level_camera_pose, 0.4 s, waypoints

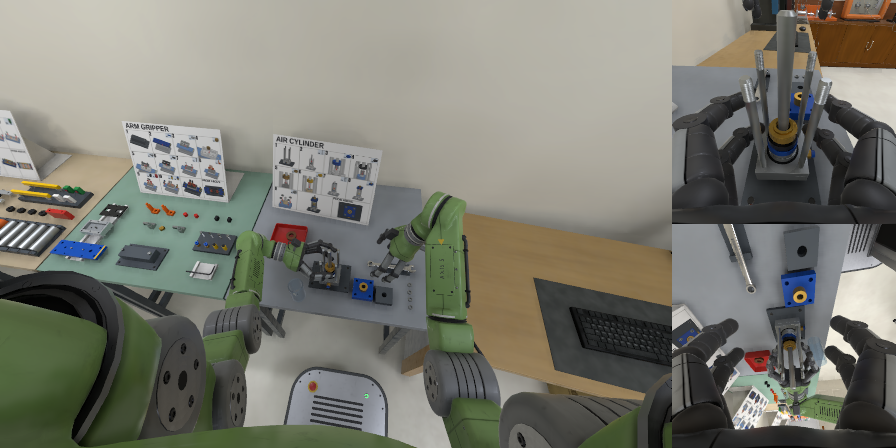R 136 636 334, -35 93 7, -26 -3 -97, 95, tips 18 -55 147, 18 56 147, -18 55 147, -18 -56 147. L -21 721 360, 96 26 -14, -14 0 -99, 73, tips 18 44 147, 18 -44 147, -18 -30 147, -18 30 147. Base. Camera 822, 0 81 59, 100 0 0
R534659334465593507474497403095t500500500i500500500m500500500r500500500 L495680340596526486486500401073t500500500i500500500m500500500r500500500 B500500500

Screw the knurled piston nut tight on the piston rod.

R525655335476597505451493413072t500509500i500482500m500481500r500519500 Lm500499500
